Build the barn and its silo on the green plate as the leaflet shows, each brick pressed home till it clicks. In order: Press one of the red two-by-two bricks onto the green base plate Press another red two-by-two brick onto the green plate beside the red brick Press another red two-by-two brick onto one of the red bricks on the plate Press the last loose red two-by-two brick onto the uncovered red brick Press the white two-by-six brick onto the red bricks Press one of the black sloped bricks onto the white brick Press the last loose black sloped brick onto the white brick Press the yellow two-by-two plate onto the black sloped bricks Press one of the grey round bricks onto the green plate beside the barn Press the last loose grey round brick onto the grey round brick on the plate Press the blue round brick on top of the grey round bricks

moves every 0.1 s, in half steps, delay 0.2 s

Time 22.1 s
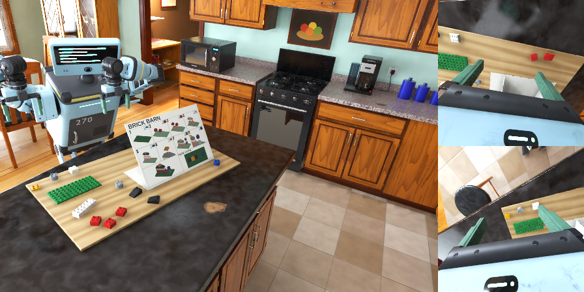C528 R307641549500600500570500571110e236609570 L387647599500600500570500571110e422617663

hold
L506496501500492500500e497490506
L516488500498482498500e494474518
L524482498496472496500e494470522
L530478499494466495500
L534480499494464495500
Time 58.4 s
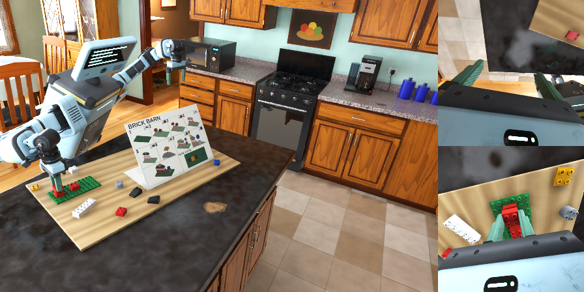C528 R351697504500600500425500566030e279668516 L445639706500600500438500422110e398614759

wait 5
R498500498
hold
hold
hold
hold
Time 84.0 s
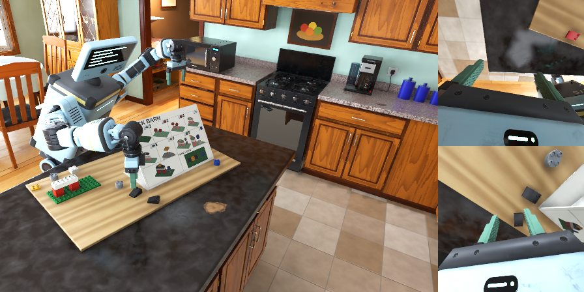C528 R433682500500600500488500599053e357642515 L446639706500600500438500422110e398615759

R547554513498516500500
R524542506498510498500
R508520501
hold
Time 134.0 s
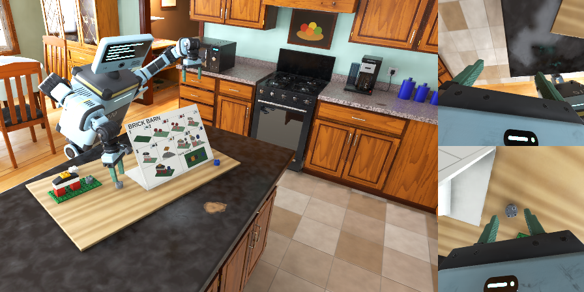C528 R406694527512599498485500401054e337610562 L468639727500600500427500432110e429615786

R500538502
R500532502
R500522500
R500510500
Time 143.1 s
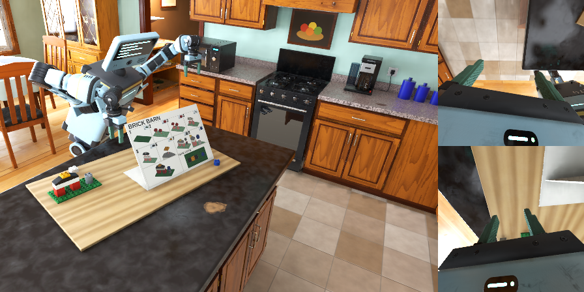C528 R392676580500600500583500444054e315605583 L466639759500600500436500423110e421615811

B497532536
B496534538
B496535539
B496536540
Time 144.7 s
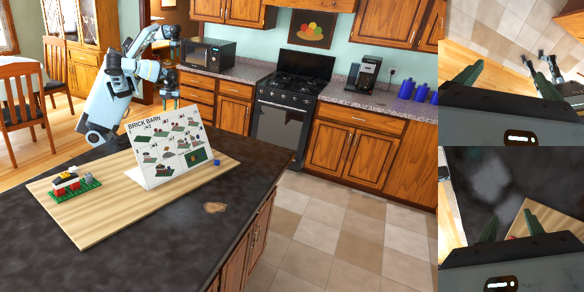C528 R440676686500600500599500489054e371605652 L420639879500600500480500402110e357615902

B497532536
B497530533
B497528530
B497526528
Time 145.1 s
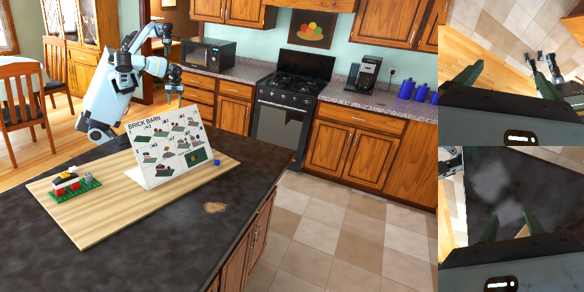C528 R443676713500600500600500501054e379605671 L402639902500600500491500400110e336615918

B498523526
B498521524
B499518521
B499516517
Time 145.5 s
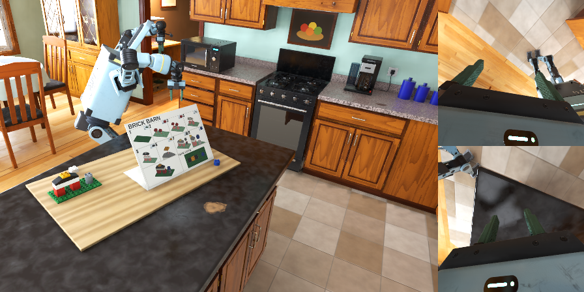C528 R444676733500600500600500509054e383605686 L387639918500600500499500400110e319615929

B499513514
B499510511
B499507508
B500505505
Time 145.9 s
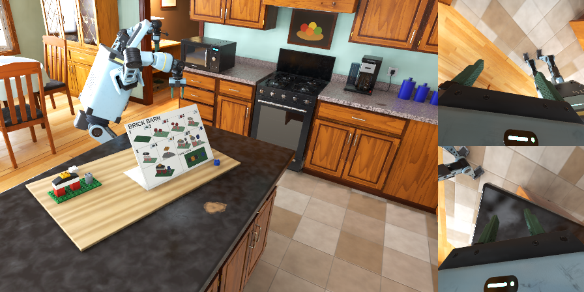C528 R443676745500600500599500514054e385605696 L377639927500600499504499400110e308615935

hold
B502500499
B505500496
B509500494
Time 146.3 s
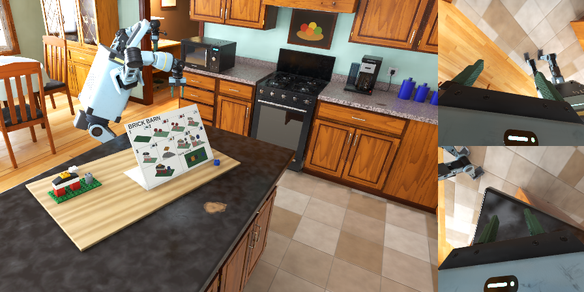C528 R443676748500600500599500515054e386605699 L374639929500600500505500400110e304615936

B513500492
B517500489
B521500487
B524500484
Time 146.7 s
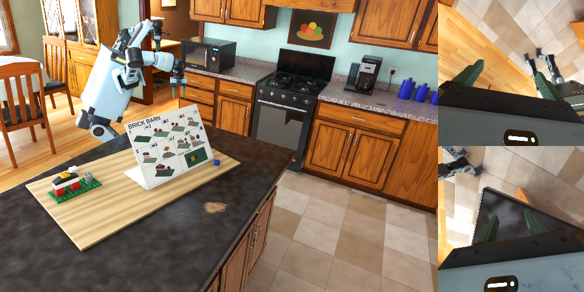C528 R446676747500600500599500513054e387605700 L381639930500600500503500400110e310615938

B527501482
B530501480
B534500478
B538499475
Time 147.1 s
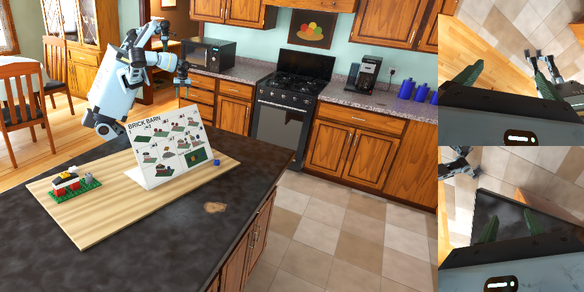C528 R452676746500600500600500508054e391605702 L397639932500600500498500400110e325615944

B541499473
B543500472
B546500470
B549500467
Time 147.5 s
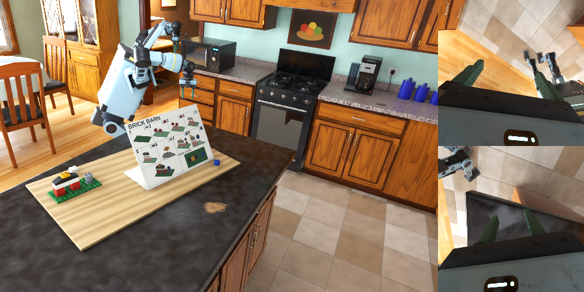C528 R462676744500600500600500500054e397605704 L421639933500600500490500400110e349615950

B552499465
B555499464
B557499463
B559499461
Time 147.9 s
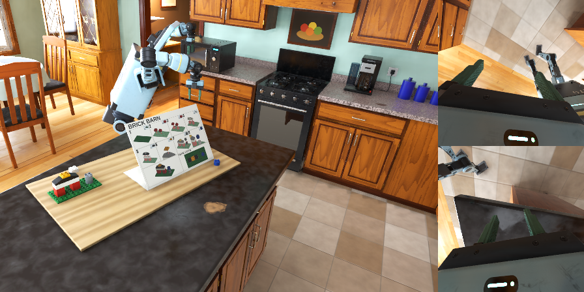C528 R474676740500600500600500490054e405605707 L453639933500600500480500402110e382615957

B562499459
B564499458
B566499457
B567498456
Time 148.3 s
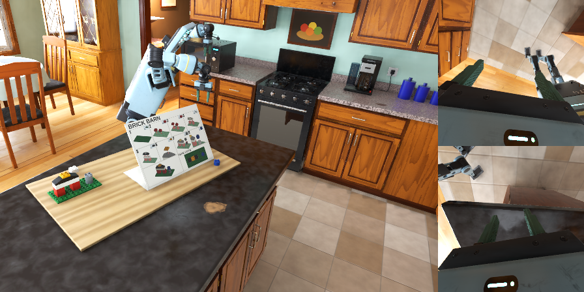C528 R489676734500600500598500478054e416605709 L491639927500600500469500405110e423615960

B569498454
B571498453
B572499453
B572499452
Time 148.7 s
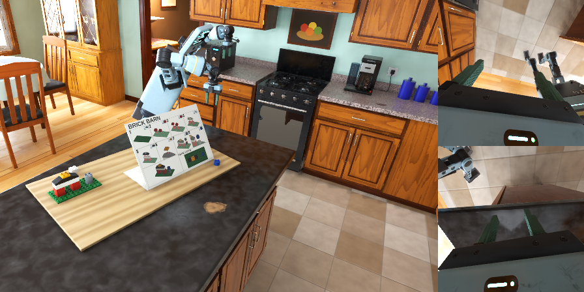C528 R504676724500600500594500465054e428605710 L533639916500600500456500410110e469615957

B573498452
B575498451
B575498451
B575498450
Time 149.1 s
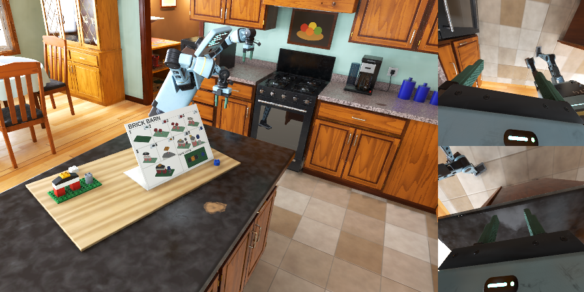C528 R519676712500600500588500452054e442605709 L575639898500600500443500418110e518615948

B575498450
B575498450
B576498450
B575498451
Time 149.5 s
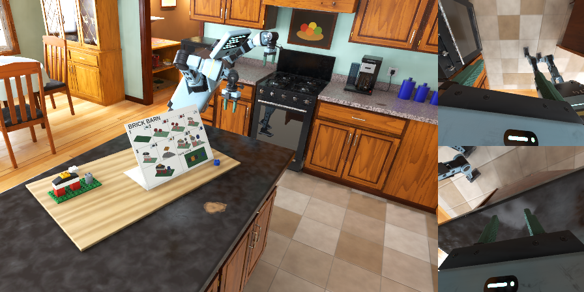C528 R532676698500600500579500439054e455605706 L616639872499600500431500427110e567615931

B574498451
B573498451
B573498452
B572498453
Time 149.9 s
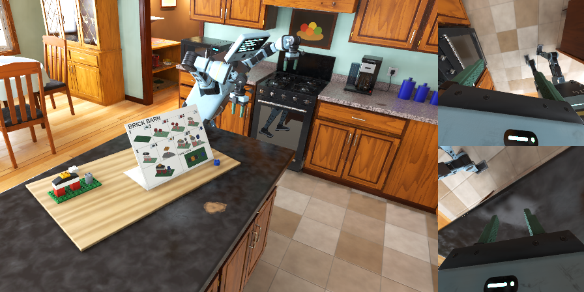C528 R542676681500600500569500428054e468605701 L652639841499600500421500439110e613615906

B571498454
B569499454
B567499455
B565499457
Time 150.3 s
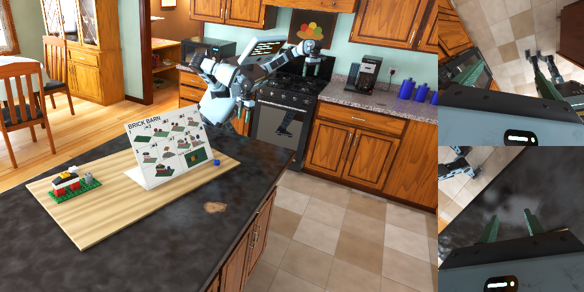C528 R550676664500600500558500418054e480605694 L682639806499600500413500451110e652615876

B564499458
B562499459
B560499461
B558499462
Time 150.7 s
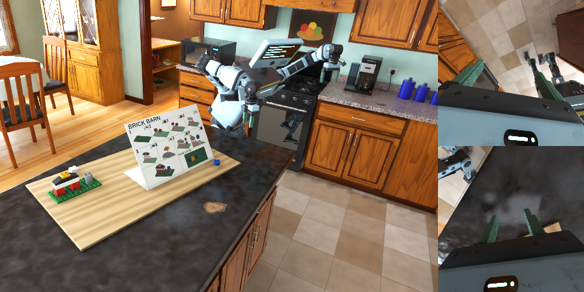C528 R555676647500600500546500411054e489605687 L704639771499600500407500463110e685615844

B555499464
B552499466
B549499468
B546500469
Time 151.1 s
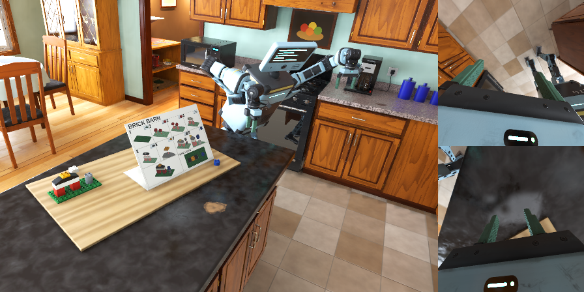C528 R557676633500600500536500407054e497605680 L720639738499600500404500474110e709615812

B543500471
B541500473
B538500475
B534500477
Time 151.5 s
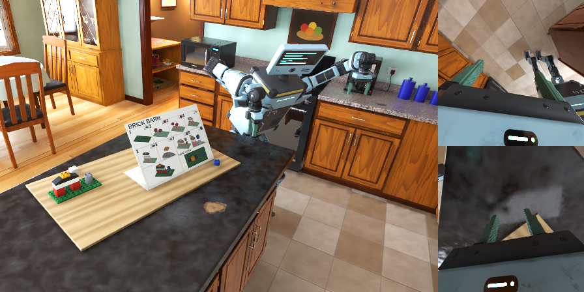C528 R558676621500600500527500404054e502605673 L729639711500600500402500483110e726615785

B530500480
B527500482
B524500484
B521500487
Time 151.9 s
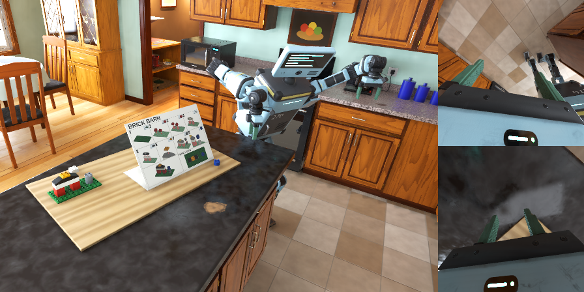C528 R558676612500600500521500402054e506605668 L735639690500600500401500489110e737615763

B517500489
B513500491
B509500494
B506500496
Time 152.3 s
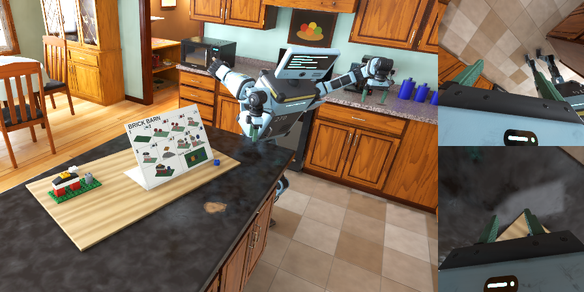C528 R557676607500600500517500401054e508605664 L737640678500600500400500493110e743615750

hold
hold
hold
R481508492
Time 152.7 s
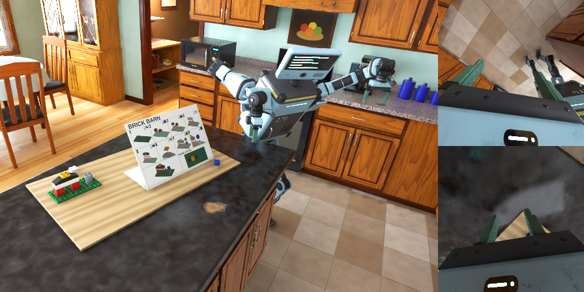C528 R557676606500600500516500401054e508605663 L738639675500600500400500494110e745615746

R460516482
R440520474
R425522469500502500500
R417526466
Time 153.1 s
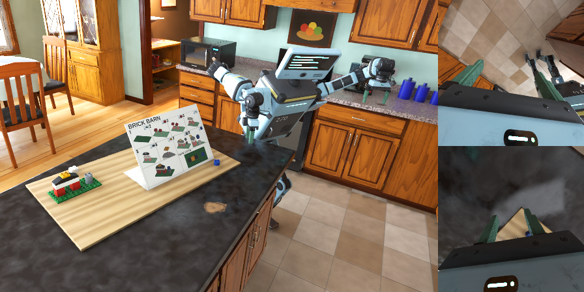C528 R551678603500600500516500401054e506606663 L738639675500600500400500494110e745615746

R417528464
R421530464
R425530465
R425532465
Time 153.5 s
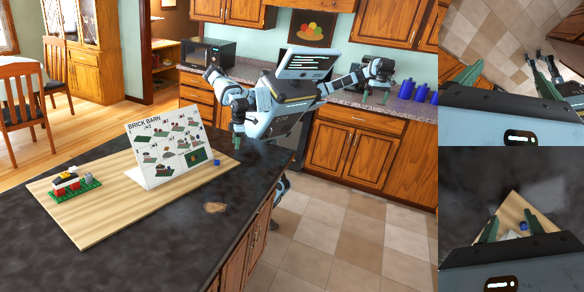C528 R533684596501600500515500401054e502612664 L738639675500600500400500494110e745615746

R425534467500502502500
R442534474
R463530484
R485518493
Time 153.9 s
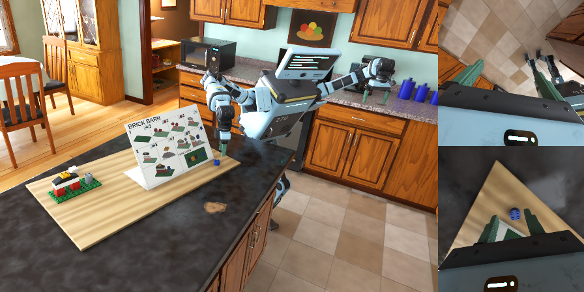C528 R517691588500600501514501401054e499618661 L738639675500600500400500494110e745615746

R496506498
hold
hold
hold
R498512502
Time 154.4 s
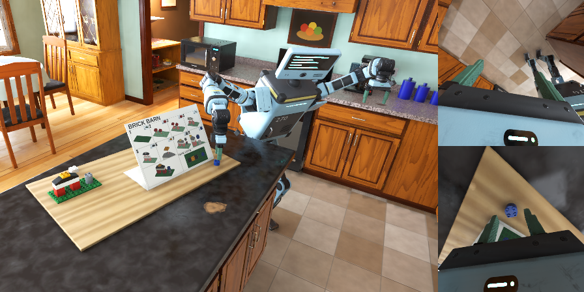C528 R514695587500600500514500401054e498621660 L738639675500600500400500494110e745615746

R498526502
R498534500498502500500
R496536500
R496528500
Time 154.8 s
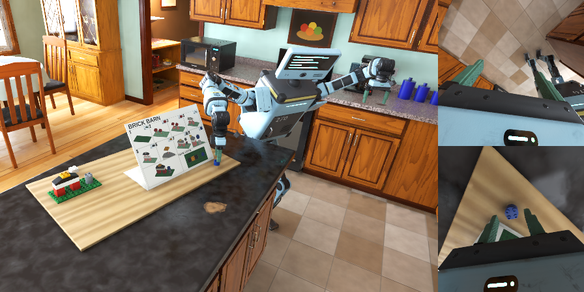C528 R514699587500600500514500401054e498621659 L738639675500600500400500494110e745615746

R496520500
R498510500
R500504500
hold
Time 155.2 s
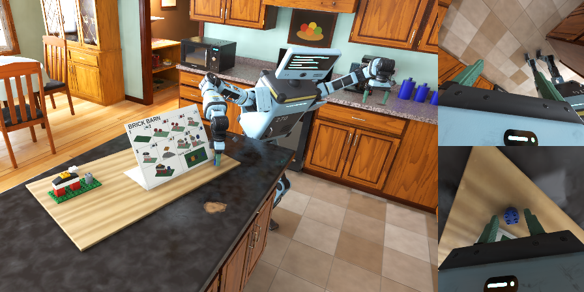C528 R513704587500600500513500401054e497623658 L738639675500600500400500494110e745615746

R500500500500500500460
R500500500500500500460
R500500500500500498460
R500500500500500500460
hold
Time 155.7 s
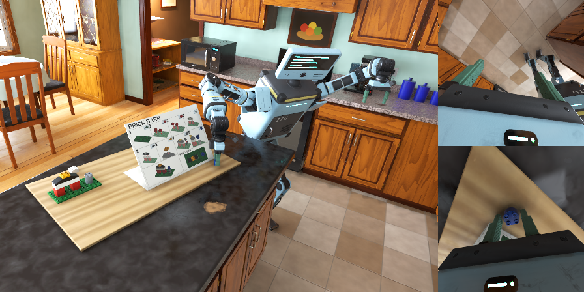C528 R513704587500600500513500401033e497623658 L738639675500600500400500494110e745615746

hold
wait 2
R508476503
R519450508
R542438520
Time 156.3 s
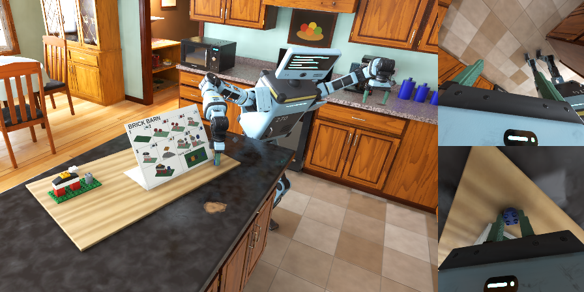C528 R513704587500600500513500401030e497623658 L738639675500600500400500494110e745615746

R563440530
R579448534
R587458536502500498500
R587462536e518470506
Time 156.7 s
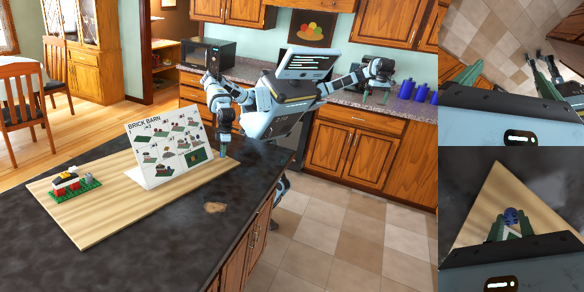C528 R522692591500600499513499401030e499617662 L738639675500600500400500494110e745615746

R585462538e520468506
R585462540
R583464538
R567470531
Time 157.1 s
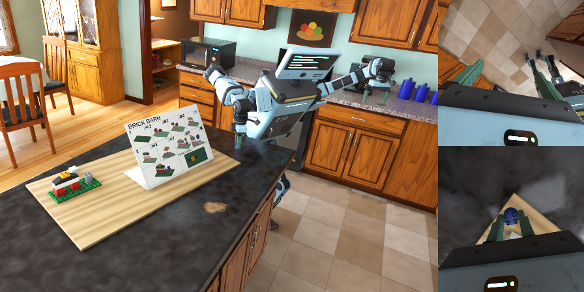C528 R540683599500600500513500401030e503610664 L738639675500600500400500494110e745615746

R550478523
R527488513
R508496505
hold
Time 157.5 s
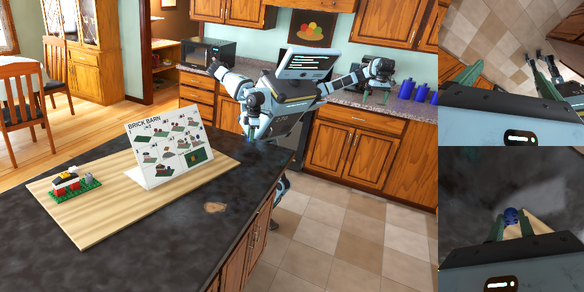C528 R555677606500600500513500401030e507605664 L738639675500600500400500494110e745615746

hold
hold
hold
hold
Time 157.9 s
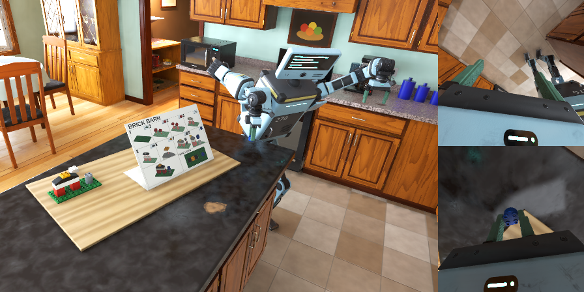C528 R556676607500600500513500401030e507605664 L738639675500600500400500494110e745615746

B496500502
B492499504
B488498507
B483498509
B479497512
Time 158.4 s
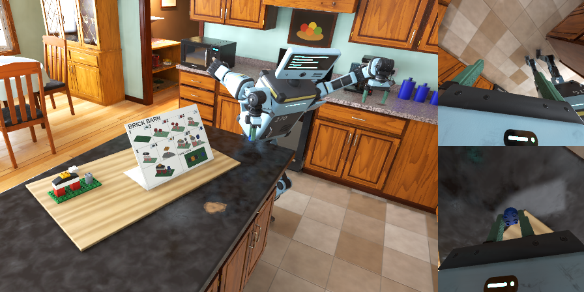C528 R556676608500600500514500401030e507605665 L737640678499600500400500493110e744615748

B476497514
B472496516
B468496517
B464495520
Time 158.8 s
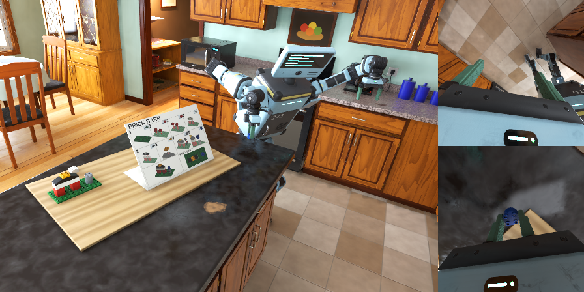C528 R555676613500600500518500402030e504605668 L733639690500600500401500490110e738615759

B461494522
B457494524
B453493526
B450493528
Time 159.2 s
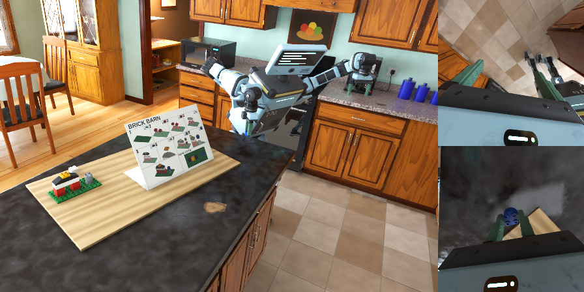C528 R552676623500600500524500403030e498605673 L725639711499600500401500483110e726615779

B448492529
B445492530
B442491532
B440491534
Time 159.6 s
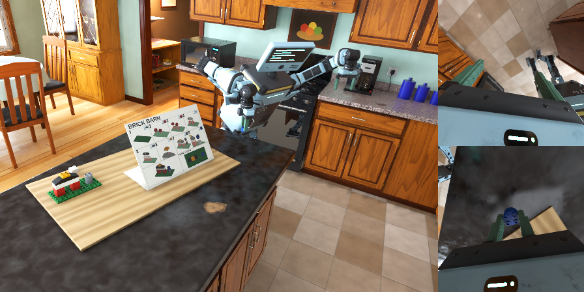C528 R547676635500600500532500405030e489605681 L712639738499600500403500475110e708615805

B437490535
B435490536
B433490537
B432490539
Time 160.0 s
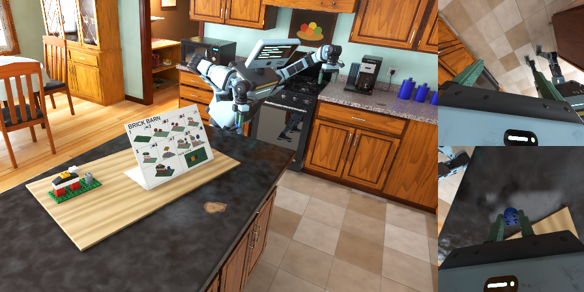C528 R540676649500600500542500409030e478605688 L693639769499600500406499465110e683615834

B431489539
B429488540
B427488540
B426489541
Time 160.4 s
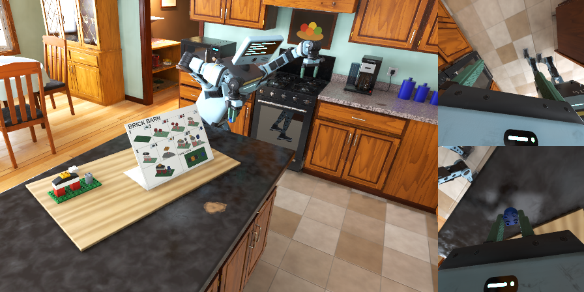C528 R531676664500600500553500415030e465605696 L669640801499600500411499454110e651615865

B426489541
B427488541
B426488541
B426488541
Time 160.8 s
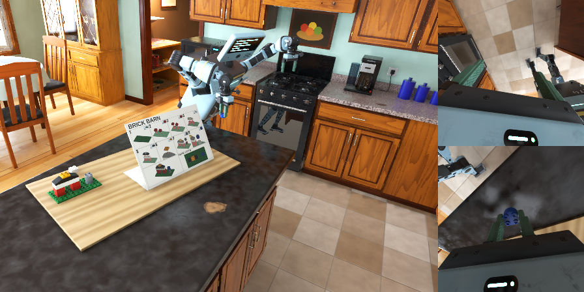C528 R518676680500600500563500422030e449605702 L638639832500600500418499443110e613615893

B426488542
B428489541
B428489540
B429489539
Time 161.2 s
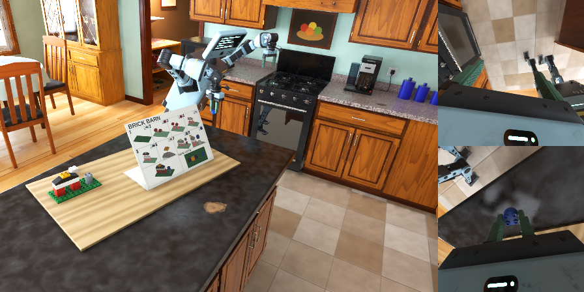C528 R504676692500600500572500431030e432605706 L603639859500600500426500433110e571615916

B430489539
B432489538
B433489538
B436490536
